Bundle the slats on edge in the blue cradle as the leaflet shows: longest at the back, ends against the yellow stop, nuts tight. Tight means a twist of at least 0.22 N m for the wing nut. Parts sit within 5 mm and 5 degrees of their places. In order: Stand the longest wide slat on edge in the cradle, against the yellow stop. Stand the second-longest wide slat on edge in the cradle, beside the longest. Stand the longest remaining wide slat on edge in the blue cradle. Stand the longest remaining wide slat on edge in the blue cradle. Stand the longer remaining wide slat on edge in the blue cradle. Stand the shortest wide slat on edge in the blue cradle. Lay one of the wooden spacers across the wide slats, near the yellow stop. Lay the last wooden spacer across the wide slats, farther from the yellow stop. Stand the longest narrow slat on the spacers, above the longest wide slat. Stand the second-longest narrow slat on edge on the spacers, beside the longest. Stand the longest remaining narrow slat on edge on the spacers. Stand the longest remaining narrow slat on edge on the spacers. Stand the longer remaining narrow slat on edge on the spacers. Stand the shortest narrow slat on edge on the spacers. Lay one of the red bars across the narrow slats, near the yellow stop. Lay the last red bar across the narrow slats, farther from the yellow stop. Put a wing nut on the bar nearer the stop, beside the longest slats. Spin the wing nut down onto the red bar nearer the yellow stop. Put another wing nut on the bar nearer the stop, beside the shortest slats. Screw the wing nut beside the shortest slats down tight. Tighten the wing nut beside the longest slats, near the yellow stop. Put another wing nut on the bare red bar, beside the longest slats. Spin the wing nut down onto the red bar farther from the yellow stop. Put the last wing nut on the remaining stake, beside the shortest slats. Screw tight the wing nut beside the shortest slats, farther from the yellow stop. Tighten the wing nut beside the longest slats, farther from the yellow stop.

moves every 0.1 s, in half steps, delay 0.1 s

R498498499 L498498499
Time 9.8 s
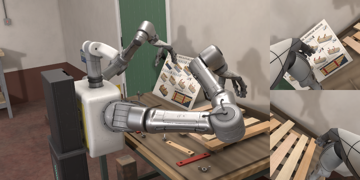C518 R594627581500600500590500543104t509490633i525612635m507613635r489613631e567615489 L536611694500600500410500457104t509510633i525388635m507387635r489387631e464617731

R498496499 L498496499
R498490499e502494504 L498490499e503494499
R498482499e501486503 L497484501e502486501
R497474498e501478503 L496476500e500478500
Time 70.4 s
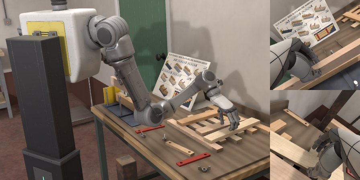C518 R596665588509599505553500415054t513516634i525586635m507586636r489586631e504634564 L473637692507599488410501456013t516464634i525435635m506435635r489436631e360593705

R498524499 L499556502t503474490
R499520497 L500554500t503475491
L497554501t503477491i499514495
L499550502t503477491r500503499e501518487
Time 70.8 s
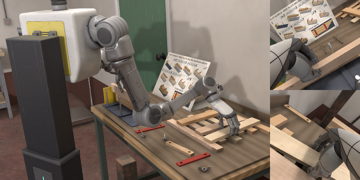C518 R597670588509599505553500415053t513516634i525586635m507586636r489586631e503635564 L474648693507599488410501456013t516464634i524435636m507435635r489436631e359599701

R497498501 L498544503t503478492
L501532506t503479492i498512495
L502520508t503479493i498512496m499505498
L500510507504500493500t503480493
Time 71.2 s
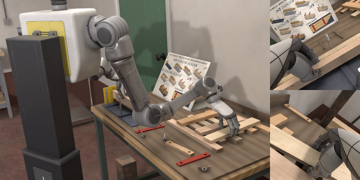C518 R596670588509599505553500415053t513516634i525586635m507586636r489586631e502634564 L474657694507599488410501456013t516464634i525435635m507435636r489436631e359601699

L496506502509500482500t503479492
L493504500514500473500t503478492
L491504499516500470500t503479493i498511496
L493506500517500468500t503477491i498513495
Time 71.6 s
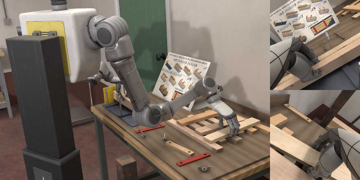C518 R596670588509599506553500415054t513516634i525586635m507586636r489586631e503634564 L474659694520598494411515457013t516464634i525435636m506435636r489436631e352608691

L493506500517500468500t503477491m500506497r500504498
L493506500514500473500t503476491
Lt504473489i498517493m500508496r500505498
Lt504470488i497519492m500509496
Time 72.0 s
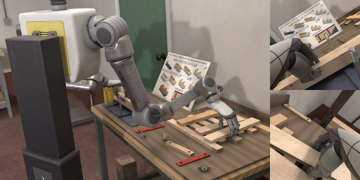C518 R596670588509599506553500415054t513516634i525586635m507586636r489586631e503634564 L473659694537593503415535460013t516463633i525434636m506435636r489435631e345616679

L502500504502498497500t504470487i497520492
Lt504469487r500506498
Lt504470487
Lt504470487
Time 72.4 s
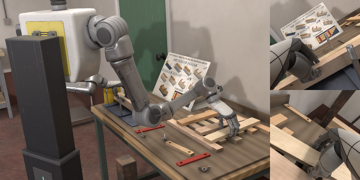C518 R596670588509599505553500415054t513516634i525586635m507586636r489586631e503634564 L473660694538593504416536460013t516463633i525434636m506435636r489435631e345617678

Rt500501500i499499500m500498499r500498500 L501500506t503476491i498516494m500507497r500505498
Rt501504500i499495500m500495499r500495500 L501498506t501491497i499506498m500503499r500502499
R500500500i500495500m500495500r500495500 Lt500501500i500499500m500499500r500499500
Rt501504500i500495500m500496500r500495500
Rt500500501i501500500m500501500r500495500 Li500499500m500499500r500499500
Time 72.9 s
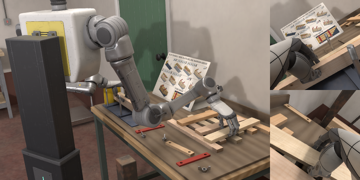C518 R597671588509599505553500415048t513518634i525582635m507582635r489582632e503634564 L474660694538592504416536460017t516466634i525433636m506434636r489434631e346617678

Rt501512498i499495499m499498499r500498500 L498496499t500499500i500499500m500499500r500499500
Rt502525495i499488498m499494499r500497499 L498494499t500500499i500497500m500497500r500497500
Rt503535490i498482496m499491498r500494499 L497488498t499504500i500493500m500493500r500493500
R499494497t503532491m500491498 L495482497t498510500i500491500m500491500r500490500
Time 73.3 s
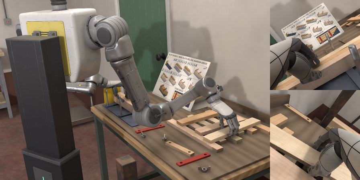C518 R597671588509599505553500415044t514520634i525581635m506582635r489581632e503634564 L473659695539592505416537460022t516468633i525430636m506431636r489431631e345617678

R497476498t503534490i499480495m500489497 L495470497t498513500i500490499m500489499r500489500
R496454500501500498500t503533490 L497458498t498512500i500490499m500489499r500489500
R486442508500490493500t503533490e496502488 L498440496t498511500i500490499m500489499r500489500e500470538
R471442517500478486500t503534490r500493498e477508472 L502426497499500502500t499506500i500493500m500493500
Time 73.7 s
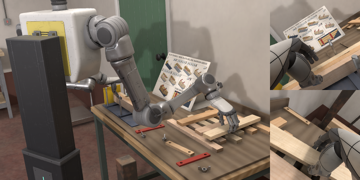C518 R596663589511599506555499416044t514521634i525581635m506581635r489581632e502635564 L473650694539592505416537460049t513482634i525417635m506417635r489417631e344613682

R451448526498466477500t502533490e452514452 L517424492495498508500
R438456535497456470500t502534490e450512417 L535432486488494516500
R432464538497450467500t502534490i498480496r500494499e450506398 L553446479484490523500
R432468538497448467500t502534490e449500400 L565458475480488528500
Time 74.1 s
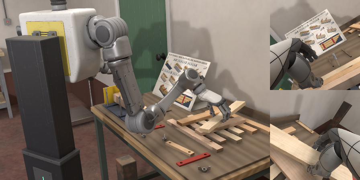C518 R585653596528596509575484436044t514520634i525580635m506581635r489581631e493637548 L479637692530596499415526453056t513485634i525414635m506414635r489413631e356606694

R435468537499446467500t502534490i498481496e447494411 L571462473480488532500
R434466539499446467500t502534490e442492419 L569466472479488534500
R431464539499446467500t502534490 L566466473478486531500
R430464541498446466500t502534490 L567466476478486531500
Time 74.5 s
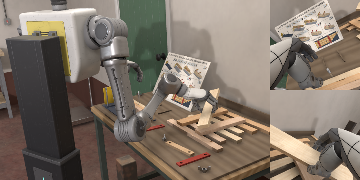C518 R572646605545587520587463468044t514520634i525580635m506581635r489581631e482635531 L493631686508599485417498444056t513485634i525414635m506414635r489413631e383599702

R427466549498446466500t502534490e486476421 L567466476479488530500
R424468559499446467500t502534490e499474433 L568466474481488531500
R420468573499446467500t502534490e510478450 L567468476481486531500
R416468582499446467500t502534490e520484468 L567468476479486530500
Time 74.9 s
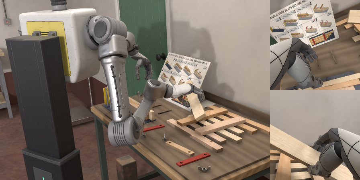C518 R557638617554576537581442501044t514520634i525580635m506581635r489581631e480630517 L507624680488595470427471439056t513485634i525414635m506414635r489413631e409590701

R414472590498450468500t502534490e528492489 L563470478480488528500
R415474595499452471500t501534490e535498508 L558472479481490526500e596444475
R416476601500454474500t501534490e540504523 L547476482485490521500e576436484
R419478600499456476500t501534490e544508535 L536480484489492517500e557436491
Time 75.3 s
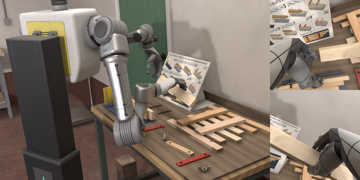C518 R541633637554565553563426526044t514520634i524581635m506580635r488579631e486630517 L518619676473585456440449438058t513485634i522410635m506414635r489413631e429579697

R418478602499458476500t501535490i500480495e547510546 L526484481492496509500i502504500e543450491
R425480595499462478500t501536490i500477495m501492498r500498500e547510550 L519490481492500505500i503509500e529466492
R445486574499470483500t503534489i500483496m501488498r500497500 Li504510500e515484495
R467490545499480490500t499511496i499492498m500492499r500497500 L500498500498500499500i502502500
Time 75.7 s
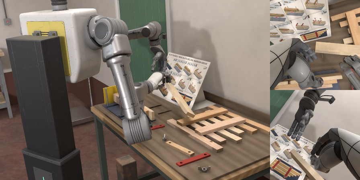C518 R526629656549558565542419540000t519551626i524562631m507571632r489575631e493632526 L523617673469581451445443439055t513485634i524414635m506413635r489413631e435571695

R482496522499488494500t496479508i501510504m500505503r500501501 L496498500i501499500
R490498508t496482508i501507504m500504503r500498501
Rt497487507i501504503m500501503r500496501
Rt500499502i501498501r500495500
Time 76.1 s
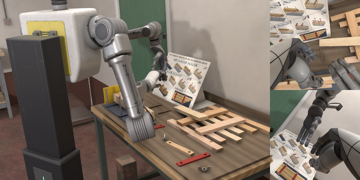C518 R524628659547557567538418542019t516535634i524569635m507572635r489572632e495632528 L523617673470582451445443439056t513485634i525414635m506413635r489413631e435571696

Rt501504501i500495500m500495500r500494500
Rt501505500i500495500m500494500r500494500
Rt501505500i500495500m500494500r500495500
Rt501504500i500495500m500494500r500494500 L494498501
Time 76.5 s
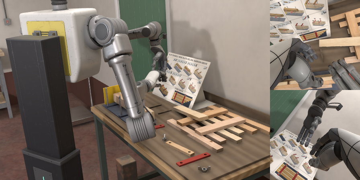C518 R524628659547557567538418542008t517540634i525563636m506565636r489565632e495632528 L523617673470582451445443439056t513485634i525414635m506413635r489413631e435571696

Rt501504500i500495500m500494500r500494500
Rt501504500i500494500m500494500r500494500
R497498501t501504500i500495500m500494500r500494500
Rt500506498i499496499m500497499
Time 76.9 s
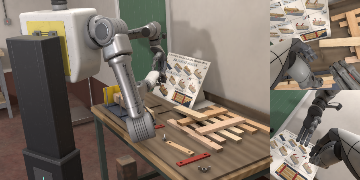C518 R524628659547557567538418542000t517544635i525557636m506558636r489558632e495632528 L522617674470582451445443439056t513485634i525414635m506413635r489413631e435571696

Rt502519492i498489495m500494497
Rt504531485i496482491m499491495
Rt504532484i496480491m499491495
Rt503530485i495481491
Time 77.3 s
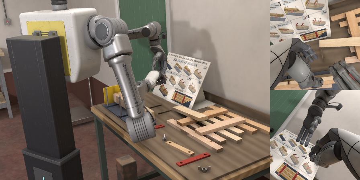C518 R524628659547557567538418542000t519551633i527557636m506552633r489556632e495632528 L522617674470582451445443439056t513485634i525414635m506413635r489413631e435571696

Rt503527485
Rt503526486i495478490
Rt503526486m500497499
Rt503526486
Rt503526486
Rt502524487i495479491
Rt502523488
Rt502523488i495480491
Rt502521489m500498499
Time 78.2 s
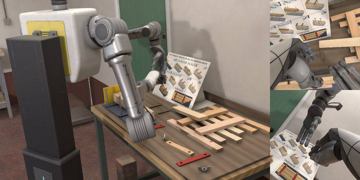C518 R524628659547557567538418542000t519552632i527557636m506550632r489556632e495632528 L522617674470582451445443439056t513485634i525414635m506413635r489413631e435571696

Rt502521490i494482492
Rt502521489
Rt502522489i495481492
Rt502524488i501477491
Rt503524487i501477490
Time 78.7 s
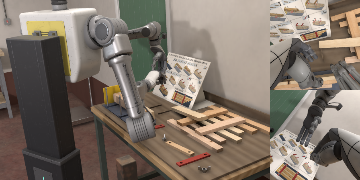C518 R524628659547557567538418542000t519551633i521560637m506550632r489556632e495632528 L522617674470582451445443439056t513485634i525414635m506413635r489413631e435571696

Rt502520490i500479491m500499499
Rt501518492i498481493m500499500
Rt502521490i492484493m500498499
Rt501518491
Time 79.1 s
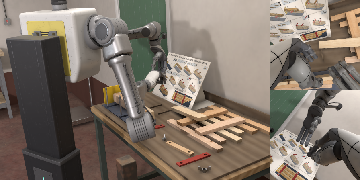C518 R524628659547557567538418542000t519555631i529557636m506550633r489556632e495632528 L522617674470582451445443439056t513485634i525414635m506413635r489413631e435571696

Rt500509496i496486494m500501500
Rt500509496
Rt501512494i499482493m501500500
Rt501516492i496481492m500498499
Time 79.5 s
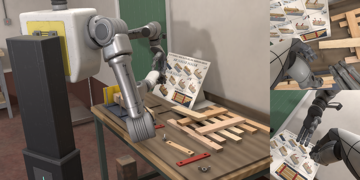C518 R524628659547557567538418542000t519554632i526560637m506551633r489556632e495632528 L523617674470582451445443439056t513485634i525414635m506413635r489413631e435571696

Rt501517491
Rt501516492
Rt501517492m500497499
Rt501517491i492483493
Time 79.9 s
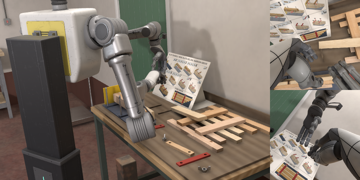C518 R524628659547557567538418542000t520556631i530557636m506550633r489556632e495632528 L523617674470582451445443439056t513485634i525414635m506413635r489413631e435571696

Rt501515493i492485494m500498500
Rt500508496i493488495m500501500
Rt500505498i494489496m500501501
Rt500505498
Rt500510495i495485494m500499500
Rt500506497i496488495m500501500
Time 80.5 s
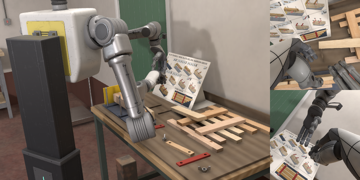C518 R524628659547557567538418542000t519554632i527559637m506550633r489556632e495632528 L522617674470582451445443439056t513485634i525414635m506413635r489413631e435571696

Rt500505498i496488496
Rt501512495i495484494m500500499
Rt501517492i495481492m500498499
Rt500511495i496484494m500499500
Rt500509496i496485494m500500501
Rt500507497i495488496m500501501
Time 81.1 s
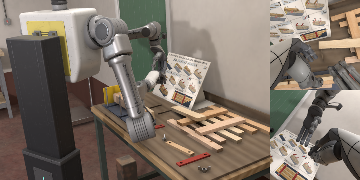C518 R524628659547557567538418542000t519555632i528559637m506550633r489556632e495632528 L522617674470582451445443439056t513485634i525414635m506413635r489413631e435571696

Rt500505498i495488496
Rt500504498i496489496m500502501
Rt499502499i496490496
Rt500503499
Rt500510496i496486495m501500500
Rt501512495i496485494m500500499
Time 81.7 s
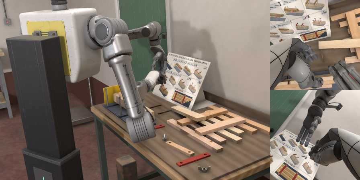C518 R524628659547557567538418542000t519554632i527559637m506550633r489556632e495632528 L522617674470582451445443439056t513485634i525414635m506413635r489413631e435571696

Rt500507497i496487495m500501500
Rt500504498i496489496
Rt500509496i495486495m500500501
Rt501512495i496485494m500499500
Rt501513494i496484493
Rt500507497i497487495m500501500
Rt500506497
Rt500510496i495485495m500500499
Rt501514493i495483493m500499499
Rt501514493i495483493
Rt500510495i496485494m500500501
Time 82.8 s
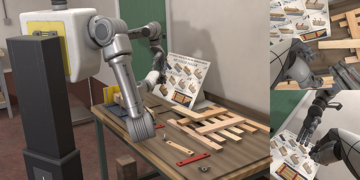C518 R524628659547557567538418542000t519555632i528559637m506550632r489556632e495632528 L522617674470582451445443439056t513485634i525414635m506413635r489413631e435571696

R493492493t499503498i496491496m501505502r500504500
R488486485t496484502i498507499m501519503r500514501
R484482481t495471503i498522500m501531504r500525500
R484482481t494465503i499523499m501534503r500520500
